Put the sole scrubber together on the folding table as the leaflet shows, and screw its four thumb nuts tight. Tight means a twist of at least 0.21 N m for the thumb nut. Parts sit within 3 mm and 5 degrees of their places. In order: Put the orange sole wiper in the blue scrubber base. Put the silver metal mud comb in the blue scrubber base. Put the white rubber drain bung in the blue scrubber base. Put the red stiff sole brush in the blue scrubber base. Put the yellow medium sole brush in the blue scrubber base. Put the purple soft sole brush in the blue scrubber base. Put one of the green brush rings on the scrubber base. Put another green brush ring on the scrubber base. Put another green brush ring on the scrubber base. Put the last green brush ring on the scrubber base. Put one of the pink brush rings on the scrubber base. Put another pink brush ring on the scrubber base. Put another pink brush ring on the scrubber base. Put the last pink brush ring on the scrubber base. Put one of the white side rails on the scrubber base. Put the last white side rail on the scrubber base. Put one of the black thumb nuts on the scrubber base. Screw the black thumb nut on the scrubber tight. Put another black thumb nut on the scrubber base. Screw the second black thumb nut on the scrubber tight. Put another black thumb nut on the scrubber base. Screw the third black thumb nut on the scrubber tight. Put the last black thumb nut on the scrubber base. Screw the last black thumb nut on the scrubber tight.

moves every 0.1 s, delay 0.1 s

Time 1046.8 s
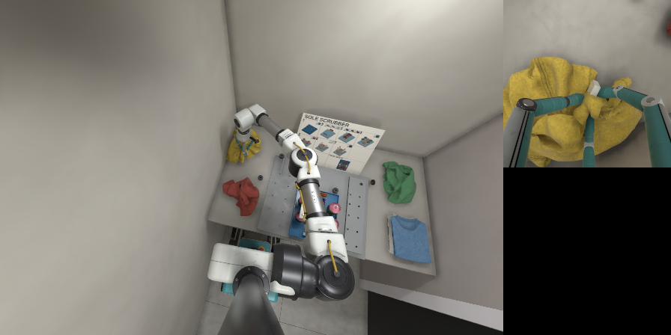C566 R491763395500600499409499458025t500489701i520508701m480515700e548671330

R504482496i499506498
R504482496i501507498
R505482496i503505498
R504483497i503500498
R503485497i502493499
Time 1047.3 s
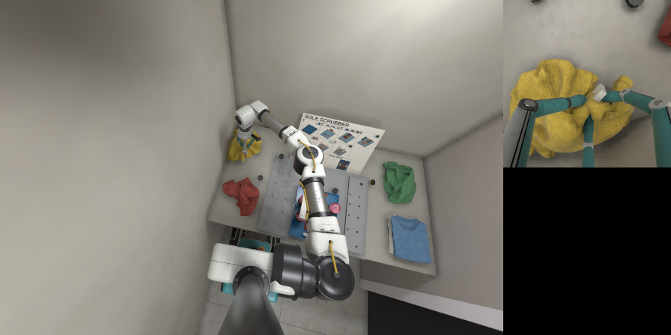C566 R493755394500600500409499458026t500493700i520517698m479514700e553667331

R503486497i500489500
R503487497i500488502
R502489497i500489501
R501492498i499491501
R500494498i496494500
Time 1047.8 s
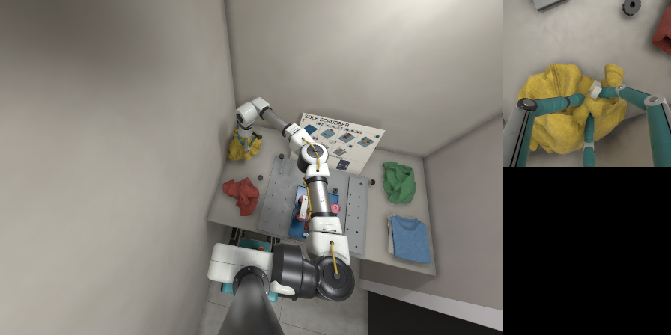C566 R494751393500600499409499458026t500490701i522508700m480515700e555664331

Ri493497500
Ri491500498
Ri491503497
Ri495505498
Ri500504498
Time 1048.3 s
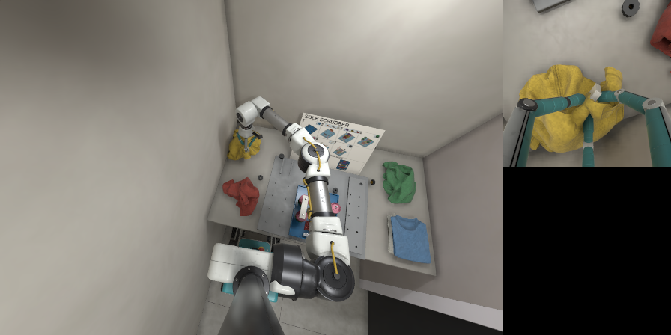C566 R494750393500600499409499458023t500492700i515514699m479514700e556664331

Ri505499498
Ri510494499
Ri510494500
R499499499i508493502
Ri502490502
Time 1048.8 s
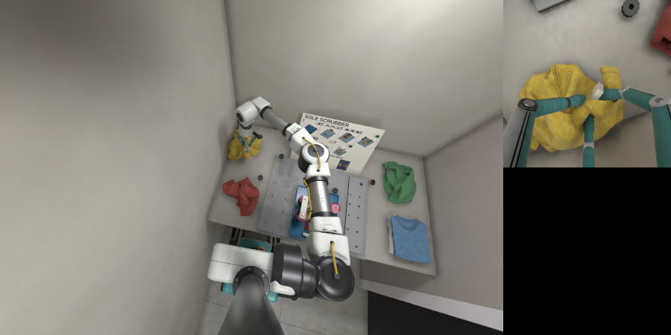C566 R494750393500600499409499458027t500491700i523513698m480515700e556664331

Ri499490501
Ri497493501
Ri492497500
Ri488500499
Ri485502497
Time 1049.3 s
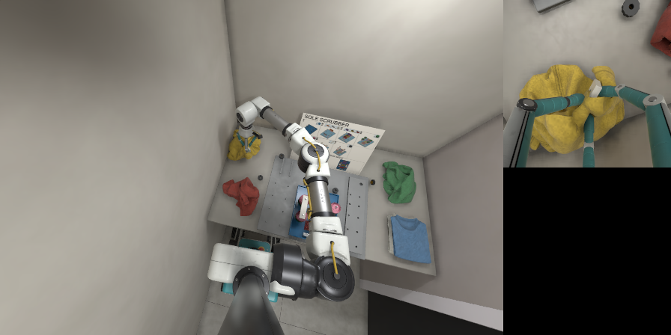C566 R494750393500600499409499458026t500490701i520510701m479515700e556664331

Ri489504497
Ri496502497
Ri505498498
Ri511495499
Ri513496500
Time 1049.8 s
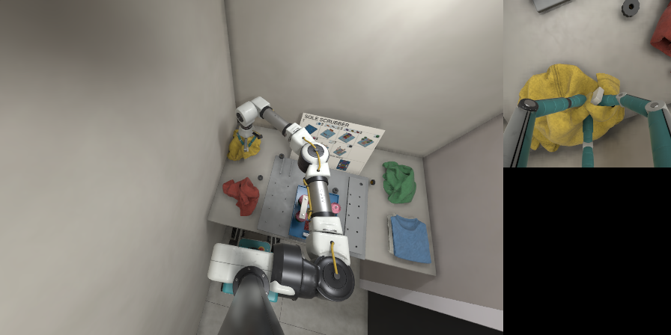C566 R494750393500600499409499458023t500492700i515515698m480514700e556664331

Ri514496502
Ri509493502
Ri501490502
Ri498493502
Ri493497501
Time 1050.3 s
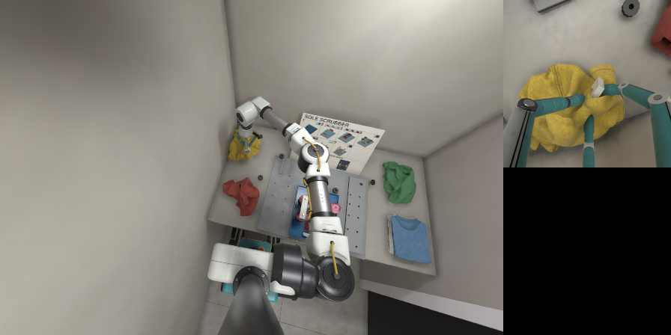C566 R494750393500600499409499458029t500490701i527509701m480515700e556664331

Ri487500499
Ri482502497
Ri484503496
Ri491501497
Ri501496498
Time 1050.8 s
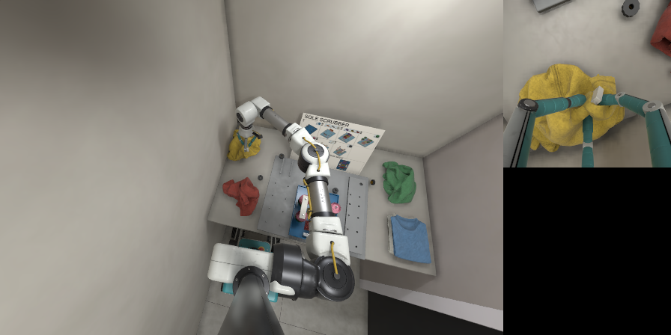C566 R494750393500600499409499458022t500492700i511516699m479513700e556664331

Ri509493499
Ri511495499
Ri513496500
Ri512495501
Ri502499502
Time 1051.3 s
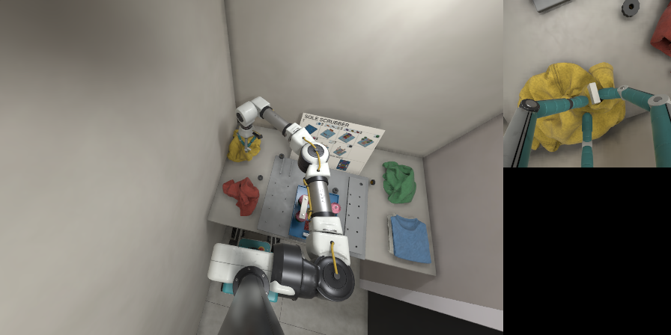C566 R494750393500600499409499458023t500496699i525509698m480511700e556664331

Ri495501501
hold
Ri495501500
hold
hold
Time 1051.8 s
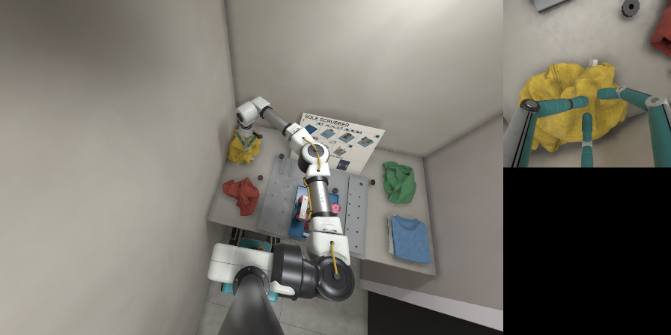C566 R494750393500600499409499458020t500496699i520511700m480511700e556664331

hold
hold
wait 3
R500500497501497501500t500485501i497499500m503498500
R502500496503494501500t500483501i498500500m502499500
R504501494504489502500i499500500
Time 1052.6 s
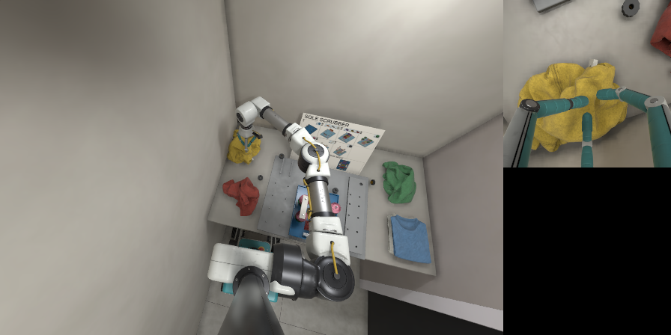C566 R495750393499600500410499457023t500488699i518510700m482511700e557664331

R506502492506486502500
R507503491507483503500
R508504490508481504500
R509504490508479504500
R509505489508479504500
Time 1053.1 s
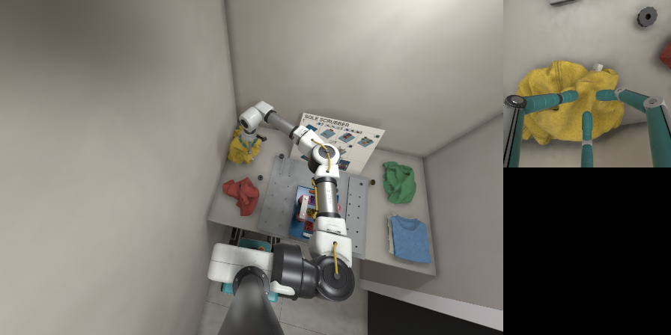C566 R497752391495600508421501439029t500479700i518511700m482510700e570665329

R510505489508479504500
R509505489508479504500
R510505490508479504500
R510505490508479503500
R510505490509479503500
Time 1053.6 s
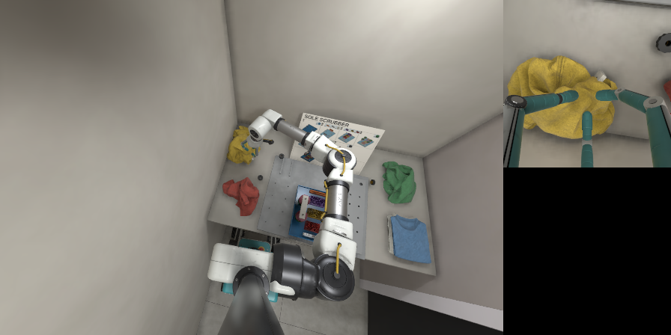C566 R501754388485598517442505418029t500479700i518511700m482510700e583667325

R509506489510479502500
R507508489511480502500
R506510489511480501500
R505512489512481500500
R505512489512481500500
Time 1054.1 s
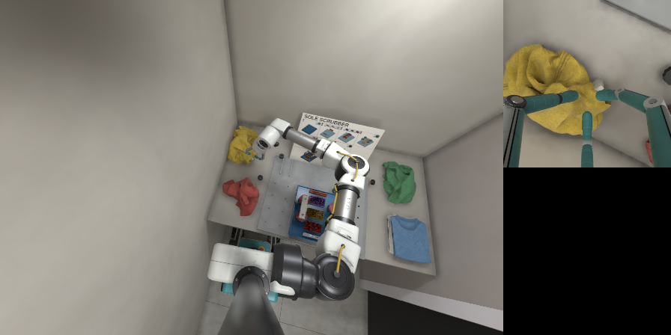C566 R504757385477594525467517407029t500479700i518511700m482510700e594670320

R505513489513481500500
R505513489513481500500e521506486
R506513489513481500500
R506513490513481500500
R506512490512482500500
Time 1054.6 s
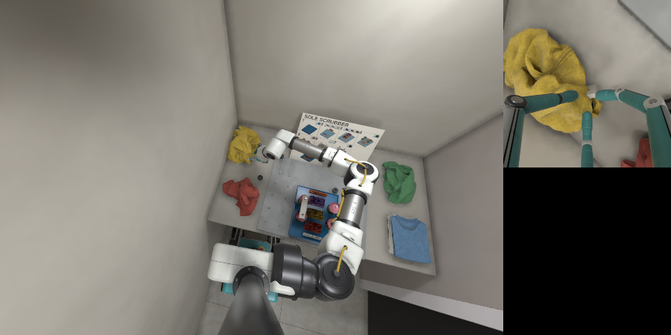C566 R506763383469589535493534406029t500479700i518511700m482510700e602672314

R505511492511484500500
R504509492509487500500
R503508494508489500500
R503506495506491500500
R502504496505493500500
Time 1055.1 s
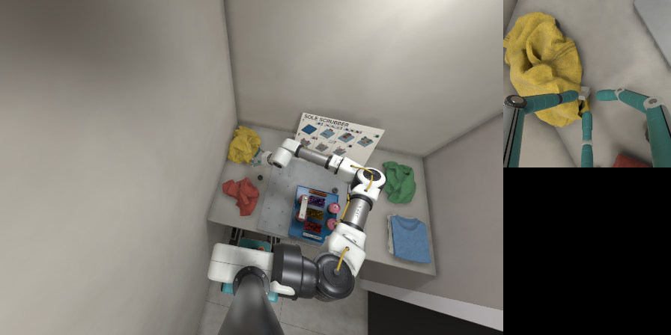C566 R507767381462583539511547412029t500479700i518511700m482510700e607675309

R500502497
hold
hold
R499499499
hold
hold
